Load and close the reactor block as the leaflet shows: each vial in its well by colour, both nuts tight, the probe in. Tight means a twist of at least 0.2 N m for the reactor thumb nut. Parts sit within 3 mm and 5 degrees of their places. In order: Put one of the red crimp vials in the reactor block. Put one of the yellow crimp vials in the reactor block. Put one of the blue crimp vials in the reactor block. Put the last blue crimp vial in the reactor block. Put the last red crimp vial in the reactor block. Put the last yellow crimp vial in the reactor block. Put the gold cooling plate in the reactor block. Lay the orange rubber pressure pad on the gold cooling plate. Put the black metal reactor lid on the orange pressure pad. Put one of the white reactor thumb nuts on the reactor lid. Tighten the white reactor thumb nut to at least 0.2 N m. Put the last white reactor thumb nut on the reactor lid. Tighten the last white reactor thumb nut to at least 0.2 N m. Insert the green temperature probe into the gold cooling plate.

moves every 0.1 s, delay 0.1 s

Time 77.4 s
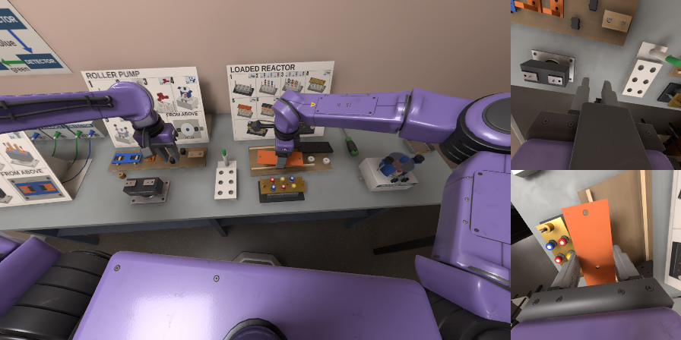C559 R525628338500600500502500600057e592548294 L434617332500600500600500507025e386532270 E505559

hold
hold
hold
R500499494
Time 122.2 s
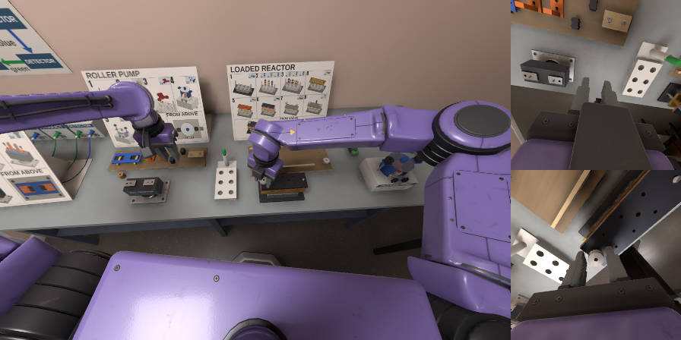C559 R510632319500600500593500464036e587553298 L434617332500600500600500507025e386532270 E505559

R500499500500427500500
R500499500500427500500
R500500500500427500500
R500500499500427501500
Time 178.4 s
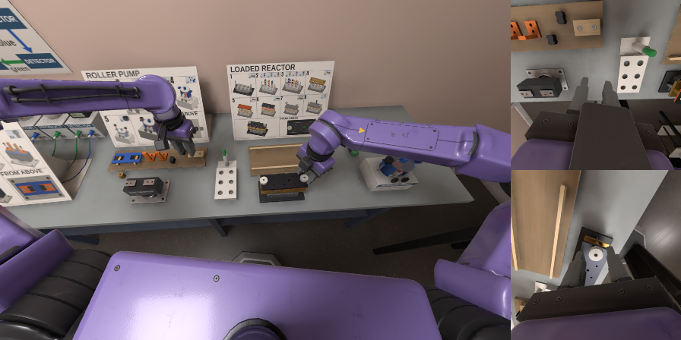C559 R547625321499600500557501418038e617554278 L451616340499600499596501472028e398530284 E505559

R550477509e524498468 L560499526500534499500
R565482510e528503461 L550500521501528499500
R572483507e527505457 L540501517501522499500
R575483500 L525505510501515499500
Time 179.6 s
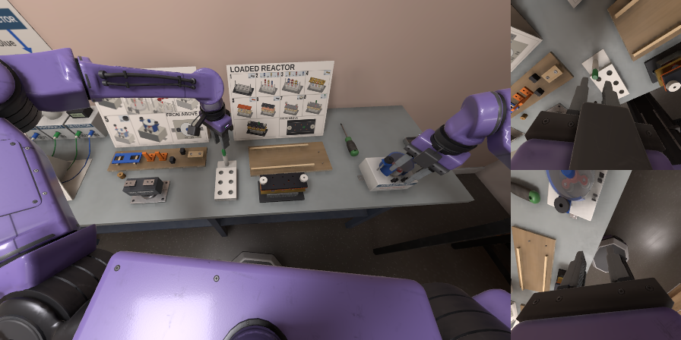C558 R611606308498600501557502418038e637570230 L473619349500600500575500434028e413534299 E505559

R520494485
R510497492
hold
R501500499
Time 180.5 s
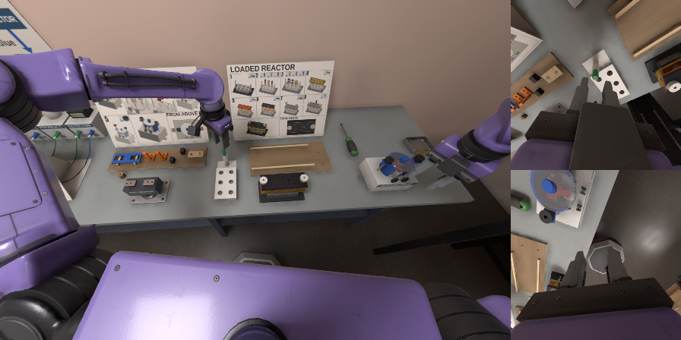C558 R616605304499600500557501418038e637574226 L473621349500600500575500434028e413534299 E505559

L500534500
L499530500
L500522500
L500511500
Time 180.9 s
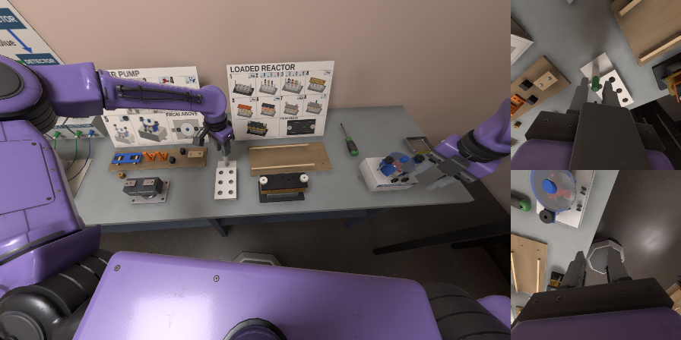C559 R616605304499600500557501418038e637574226 L473630349500600500575500434028e415537302 E505559

L500505499
hold
hold
hold
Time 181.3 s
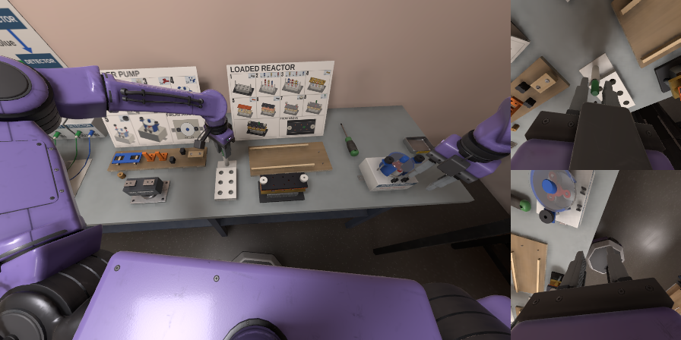C559 R616605304499600500557501418038e637574226 L473632349500600500575500434028e415538302 E505559

L500500500500500500481
hold
hold
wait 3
L500492500e497500499
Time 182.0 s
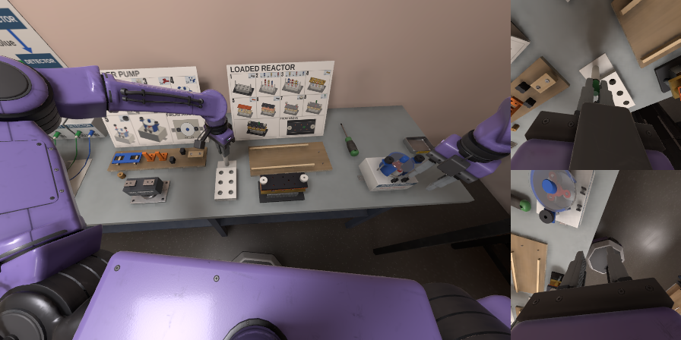C559 R616605304499600500557501418038e637574226 L473632349500600500575500434013e415538302 E505559

L500483500
L500471500
L500463500
L500457500
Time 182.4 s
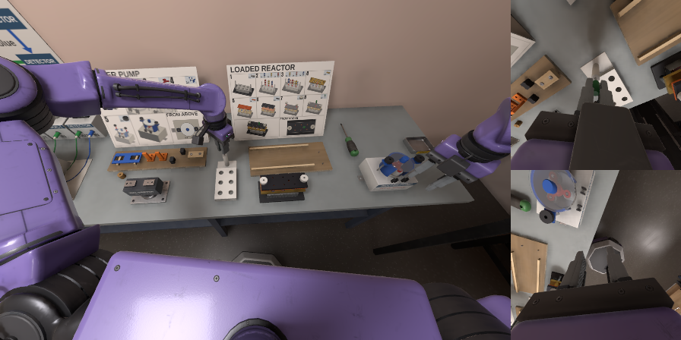C559 R616605304499600500557501418038e637574226 L473626349500600500575500434013e414537301 E505559

L501454499499501500500e497484488
L506453497499503500500e500485489
L515456492499506500500e505485492
L532468484500512500500e515487498
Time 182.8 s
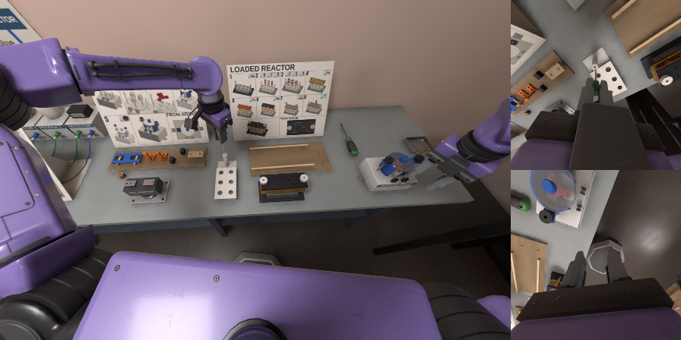C559 R616605304499600500557501418038e637574226 L475609348501600500573499432013e414530296 E505559

L549483476500519501500e525490505
L563495469500524501500e535495510
L570499466500527500500e541497512
L573500464500527499500e545499511
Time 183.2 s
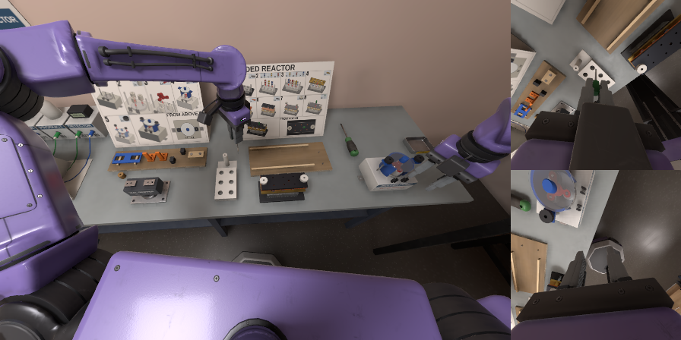C558 R616605304499600500557501418038e637574226 L491604341499600500558500418013e421528298 E505559

L572500463500528499500e548501511
L570500464500527499500e550504509
L567499466500526499500e549506507
L559501471500522499500e544508505
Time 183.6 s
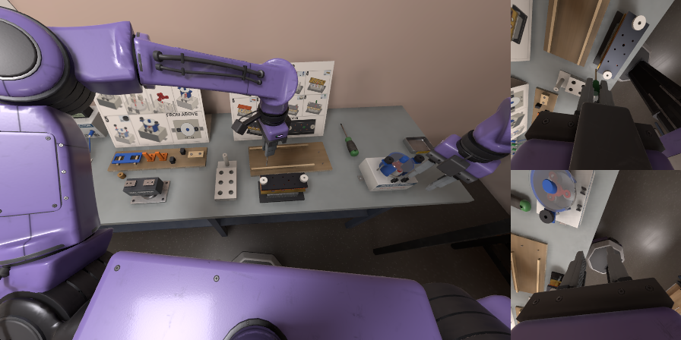C558 R616605304499600500557501418038e637574226 L518604327499600500524500403013e441528302 E505559

L548502476500518499500
L531507485500512499500
L516509492
L505509498500502499500
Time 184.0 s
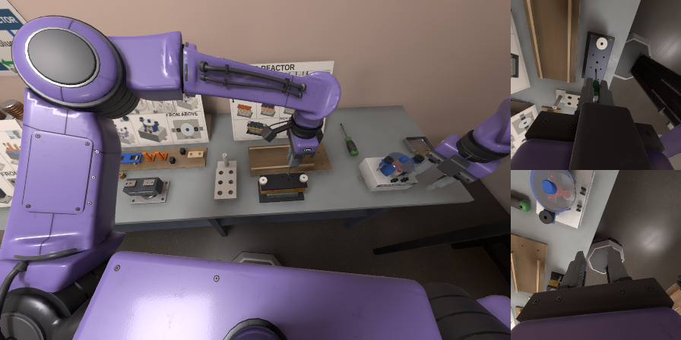C558 R616605304499600500557501418038e636574226 L531606320500600500507500400013e452530303 E505559

hold
hold
hold
hold
L500506500
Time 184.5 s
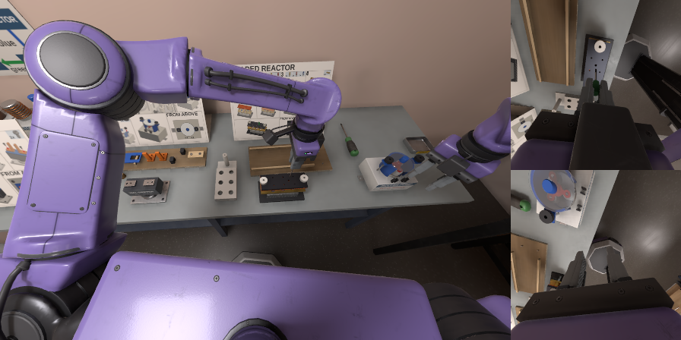C559 R616605304499600500557501418038e637574226 L532607320500600500507500400013e452531303 E505559

L500512500
L500517500
L500516500
L500513500
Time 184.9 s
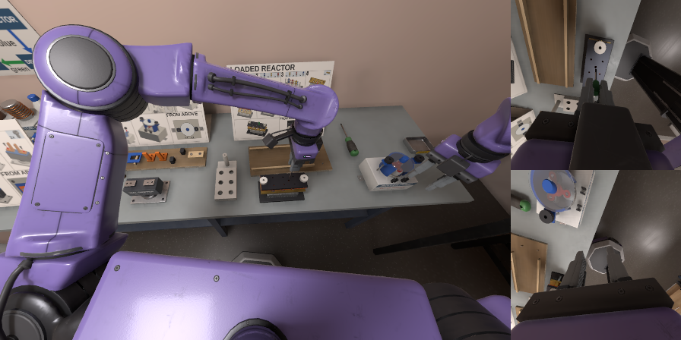C559 R616605304499600500557501418038e637574226 L532612320500600500507500400013e453533304 E505559

L500511500
L500510500
L500511500
L500514500e501509505
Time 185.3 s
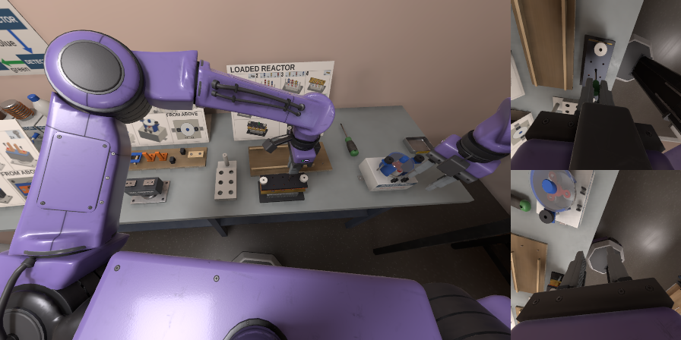C559 R616605304499600500557501418038e637574226 L532616320500600500507500400013e454534304 E505559

L500517500
L500519500
L499519500
L499519500
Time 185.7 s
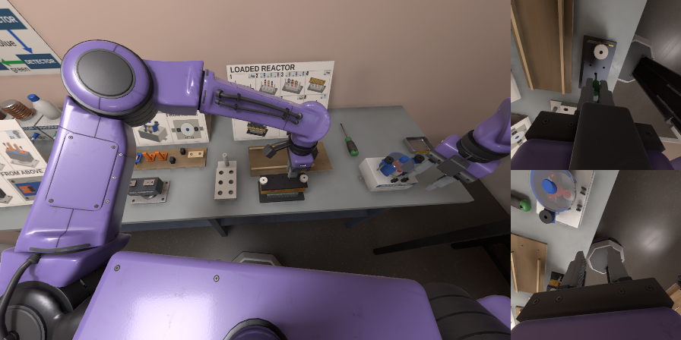C559 R616605304499600500557501418038e637574226 L532622320500600500507500400013e455537306 E505559

L499519500
L500518499
L500516499
L500512500
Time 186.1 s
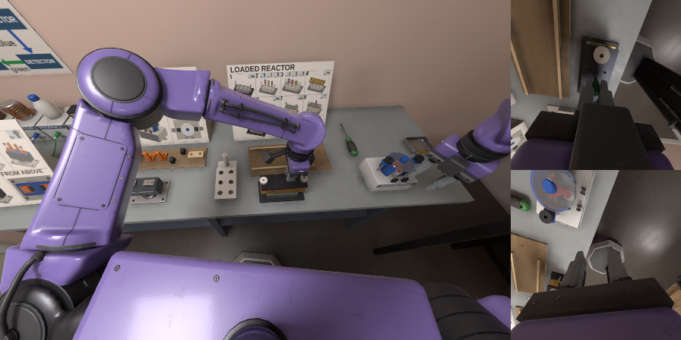C559 R616605304499600500557501418038e637574226 L532628320500600500507500400013e456539307 E505559

L500509500
L500505500
hold
hold
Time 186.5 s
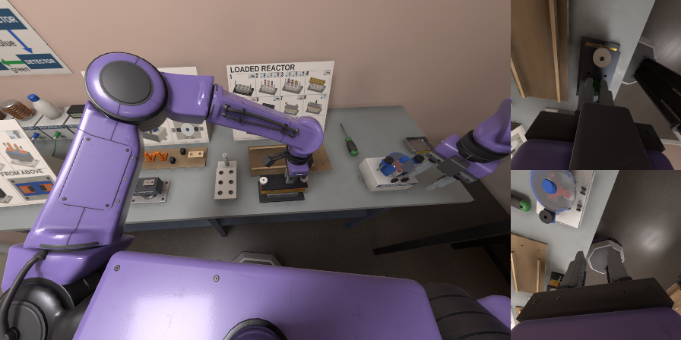C559 R616605304499600500557501418038e637574226 L532631320500600500507500400013e457541307 E505559

L500500500500500500517
hold
hold
hold
